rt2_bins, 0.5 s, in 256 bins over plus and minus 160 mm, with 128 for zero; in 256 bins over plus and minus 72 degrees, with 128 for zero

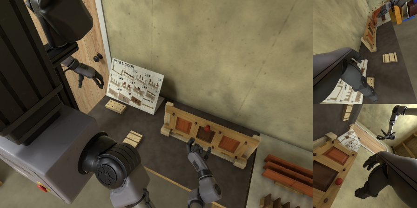R 423 -400 281, 100 0 0, 0 99 10, 70, tips 15 4 125, 24 89 126, 5 89 125, -11 40 66, -27 38 59. L 440 260 374, 0 1 -100, -50 87 1, 96, tips 15 12 123, 26 -105 124, 5 -106 125, -16 -106 122, -40 -102 103. Base. Camera -133 -411 1141, 60 28 -74, 45 -89 2

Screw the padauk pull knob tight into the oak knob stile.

1 128 128 128 128 128 128 69 128 128 128 128 128 128 128 128 128 128 128 128 128 128 128 128 128 128 128 128 128 0 128 128 128 128 128 128 128 128 128 128 128 128 128 128 128 128 128 128
